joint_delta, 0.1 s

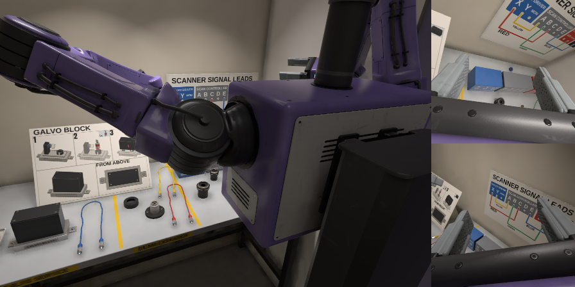R joints 170 -12 -33 135 145 -99 52, 496 -262 522, 81 59 -7, 56 -73 40, 94. L joints 133 54 41 116 30 26 102, 622 172 379, 81 -38 -45, -18 -89 43, 94. Torso joints 839. Base. Camera -272 366 627, 83 -38 -41, -40 -92 5

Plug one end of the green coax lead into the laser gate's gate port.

R500500500500500499499500 L496435464506545622463500
